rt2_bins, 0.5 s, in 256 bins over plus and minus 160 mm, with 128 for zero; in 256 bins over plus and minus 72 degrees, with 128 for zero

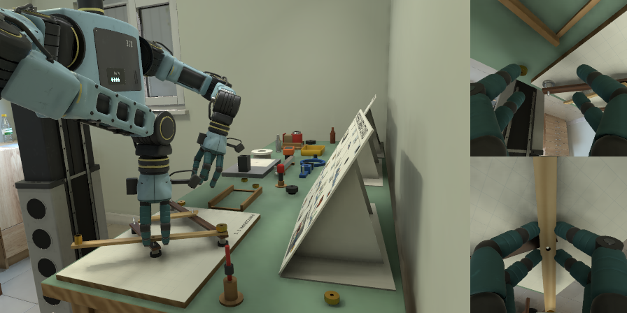R 279 -221 39, -4 -8 -100, 42 -91 5, 12, tips 19 -15 129, 19 13 129, -19 13 129, -19 -14 129. L 284 87 78, -32 -20 -93, 53 -85 0, 60, tips 19 38 131, 19 -38 131, -19 -37 132, -19 38 131. Base. Camera 585 -805 326, -22 96 -20, 98 21 -5

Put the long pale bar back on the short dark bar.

0 127 129 125 128 126 128 255 128 128 128 128 128 128 128 128 128 128 128 128 128 128 128 128 128 128 118 128 128 128 128 128 128 128 128 128 128 128 128 128 128 128
